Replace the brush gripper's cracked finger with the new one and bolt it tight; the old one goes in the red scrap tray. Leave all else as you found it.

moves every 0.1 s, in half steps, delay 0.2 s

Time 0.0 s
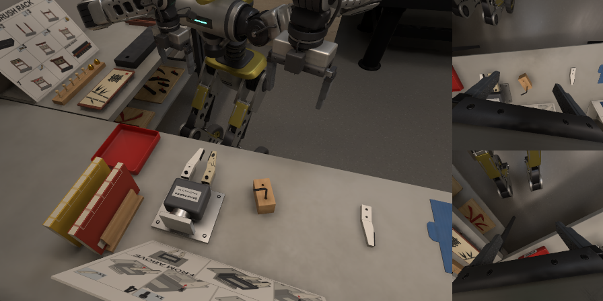C550 R456619439500600500582500442110e392584465 L537594364500600500582500442110e579561419

hold
B504500504
B513500516
B526501532
L500502497 B538502546
L502502499 B548502557
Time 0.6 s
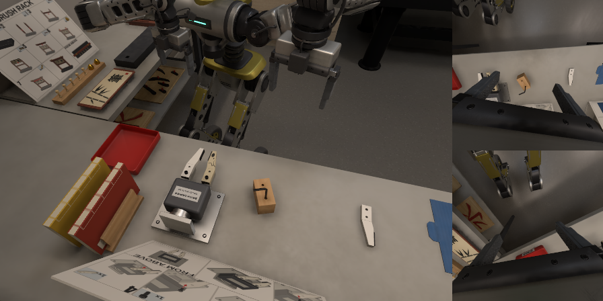C550 R456619435500600500583500445110e391584461 L539594363500600500583500445110e580561419

B554503565
R502500499 B557503568
B556504568
L503500500 B552503564
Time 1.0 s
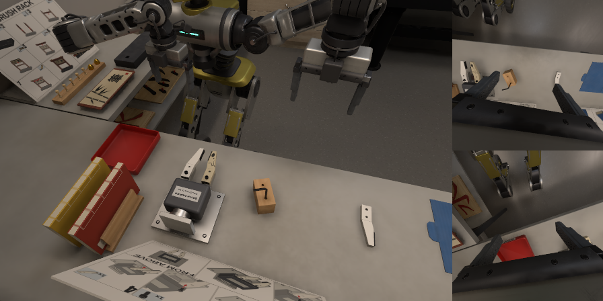C550 R457619411500600500592500461110e389584428 L552594356500600500592500461110e582561418

L503500500 B546503557
B537502545
B526501531
L498498501 B513500516
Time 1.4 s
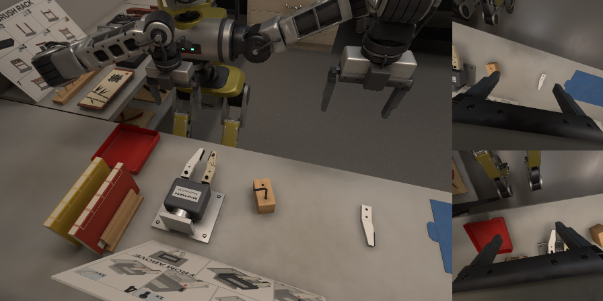C550 R463619390500600500597500477110e394584390 L566594351500600500597500477110e585561417

R497500502 L496498501
hold
hold
R502500499
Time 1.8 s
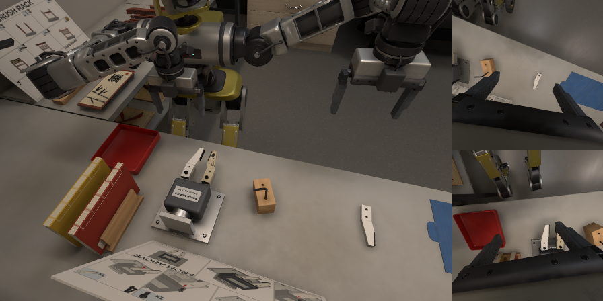C550 R466619382500600500599500483110e397584378 L570594349500600500599500483110e586561417

hold
hold
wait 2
L503502500500496500500
L508504504500492503500
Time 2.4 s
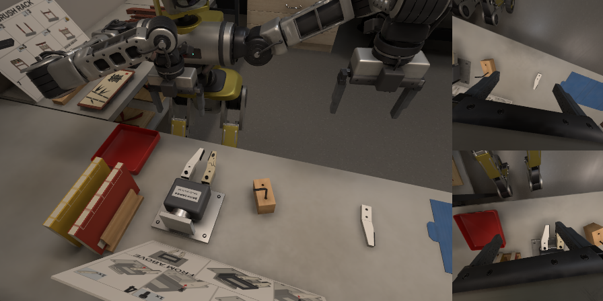C550 R466619382500600500599500483110e397584378 L570594350500600500599500483110e586561417

L510508507499488506500
L514512509499482506500
L516516508500476507500
L517520510502472509500
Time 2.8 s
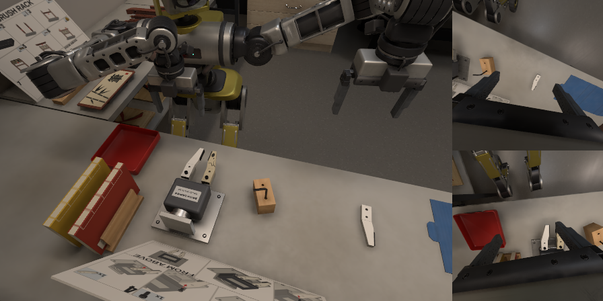C550 R466619382500600500599500483110e397584378 L572595351498600499599502490110e587562418

L518524511502470509500e513524515
L515528511503466510500
L513534511504464512500
L509538508505462514500
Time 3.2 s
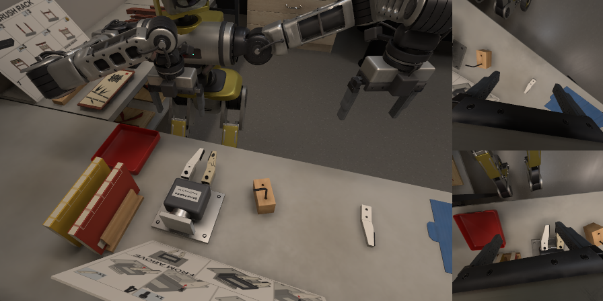C550 R466619382500600500599500483110e397584378 L576600353491600499599509512110e590568421

L502540506506460515500e517548503
L494542502509460516500e516554495
L486546495512462516500e512554489
L477546492513464515500e508552484
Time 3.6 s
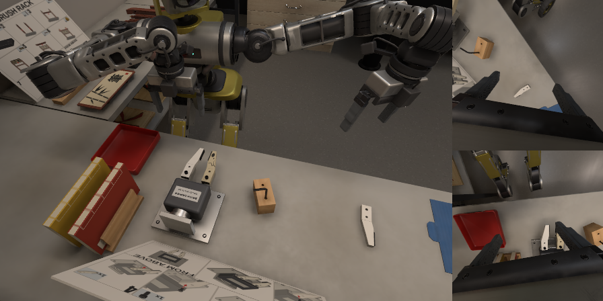C550 R466619382500600500599500483110e397584378 L577609355480598499589519541110e594577423

L468544486515464514500e505552476
L460538482517466513500e502548469
L450534479517468510500e498546464
L443528477515470507500e494540458
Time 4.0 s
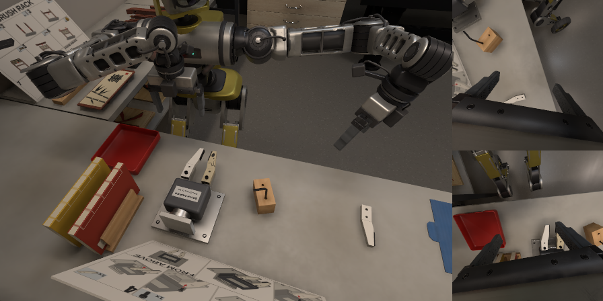C550 R466619382500600500599500483110e397584378 L571618352469595502571522567110e596589420

L439522475515472504500e490534453
L435514473516474501500
L434508474516476498500e481530440
Re501502502 L434502474515476494500e482490451
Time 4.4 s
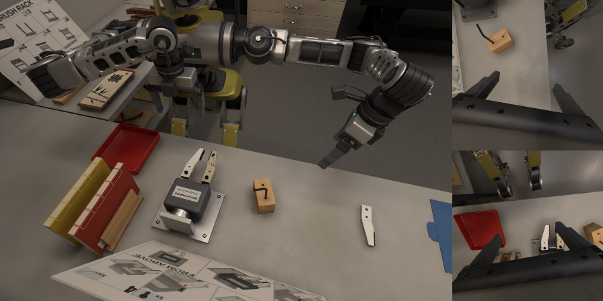C550 R466619382500600500599500483110e397584378 L559624347464593506554515583110e594598411

L436492477512476489500e483474453
Re500500500 L433486477511474485500e477472448
Re500500500 L439484481508478484500e475476452
L449484485505478484500e475476459
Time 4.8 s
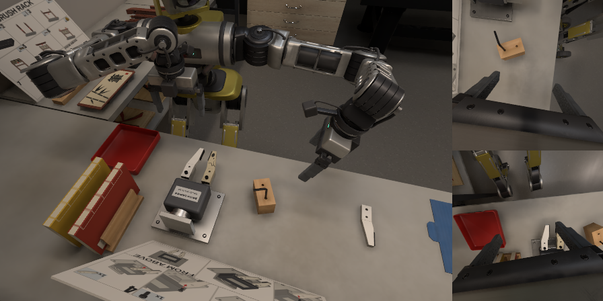C550 R466619382500600500599500483110e397584378 L544624342469594510539503592110e590600399

L456480488501478482500e476472463
L462480488499478481500e478470469
L467480489497478482500e478470474
L474480492497480482500e479466478
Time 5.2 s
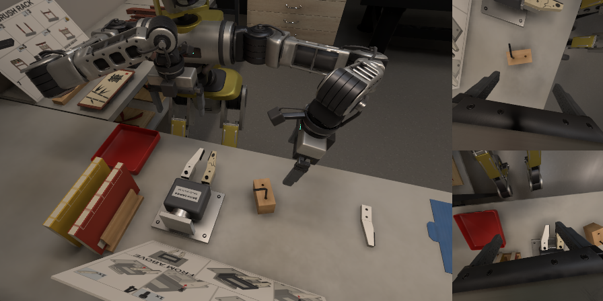C550 R466619382500600500599500483110e397584378 L534620339480598509522496597110e584594389

L478480494497482485500e480466483
L482482493495484486500e483468487
L488484494496484488500e486472491
L490486497496486491500e488478494
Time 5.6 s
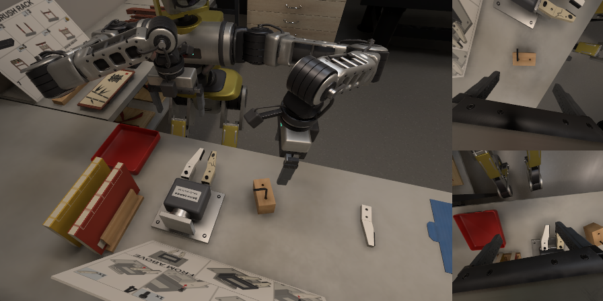C550 R466619382500600500599500483110e397584378 L528616337492600504507496600110e580586384

L493490498497490492500e491484494
L496492498498494494500e492486496
L497496500498496497500
hold
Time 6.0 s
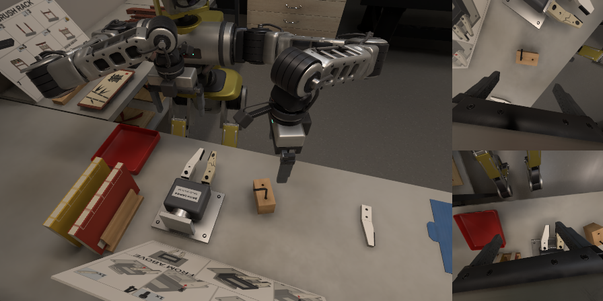C550 R466619382500600500599500483110e397584378 L526613336499600501497499600110e577581382

hold
hold
R488490504500514500486e486480508 L491518487500500497483
R473478510500530500460e467454519 L479536475500498497460
R457462516500546500460e449430535 L471554467500494497464
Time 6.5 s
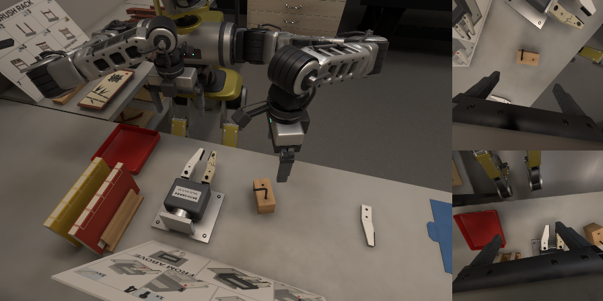C550 R466619382500600500599500483110e397584378 L526612336500600500496500600110e576580382

R445448523500560500461e440432544 L470566465500494497491
R441446524500564500500e442450545 L481562474
R444452521500560500481e445456547 L491546487499500498500
R459464518500546500500e458464541 L499526496
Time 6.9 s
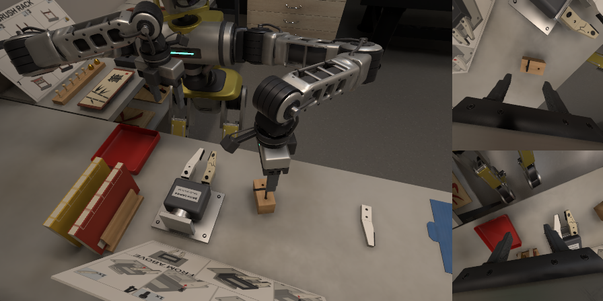C550 R457611386500600500587500451049e387572385 L520624329502600501493499600065e571582376

R474476512500532500500
R486490505501516502500
R496498501
hold
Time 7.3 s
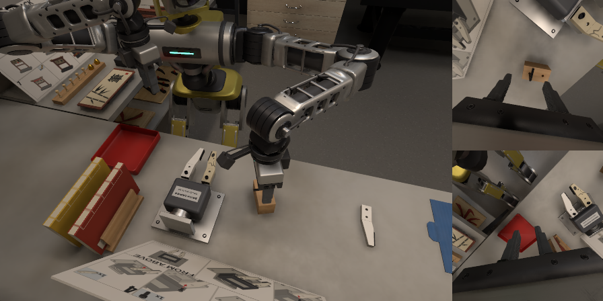C550 R447603390500600499564499423030e377564393 L519630328503600501493500600065e571584375

hold
L499514506500496500478
L500528510500494500463
L503538510
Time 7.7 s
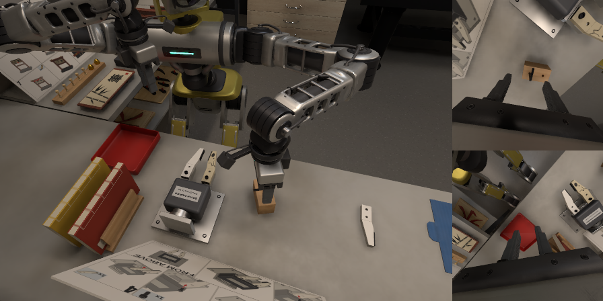C550 R447603390500600500563500422030e377564394 L519630328503600500492500600065e571584375

L503540508500496500500
L502536503
L501532502
L501526502
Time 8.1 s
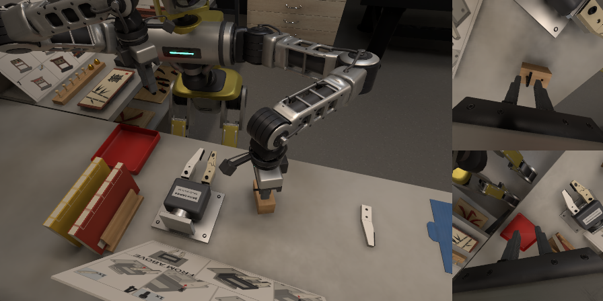C550 R447603390500600500563500422030e377564394 L520639330503600500489500599028e573587376

L500520500
L500512500
L500506500
hold
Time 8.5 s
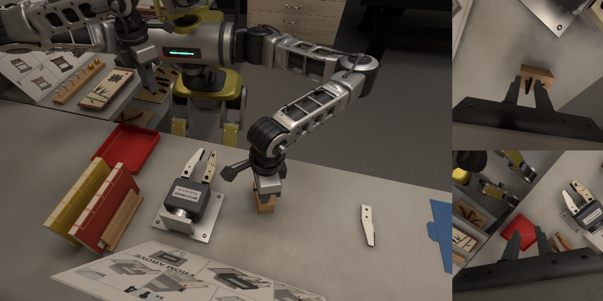C550 R447603390500600500563500422030e377564394 L520644330503600501489500599028e573589376

hold
L500500500500500500472
hold
hold
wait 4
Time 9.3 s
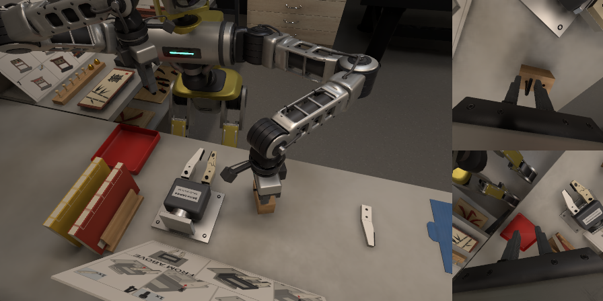C550 R447603390500600500563500422030e377564394 L520644330503600500489500599028e573590376

hold
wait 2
L499478498
L498452497
L499434498
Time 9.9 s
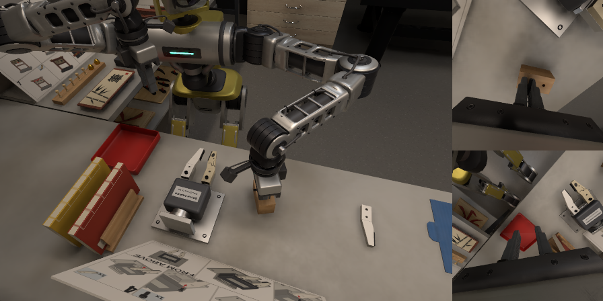C550 R447603390500600500563500422030e377564394 L520644330503600501489500599004e573590376

L500428500500504500500
L494438502501526502500
L488456504501550502500e490478497
L482476506503574500500
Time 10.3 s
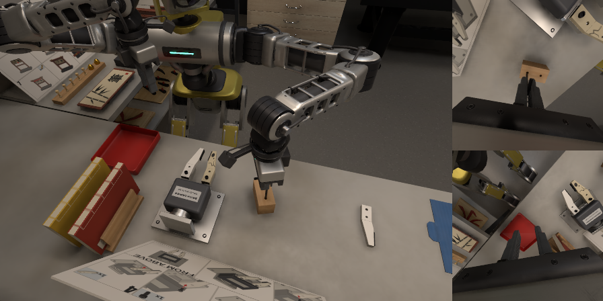C550 R447603390500600500563500422030e377564394 L520629330503600500493500600004e572586376

L477486509503592500500
L474492509503600500500
L474494509503604500500
L474494509503606500500e488496491
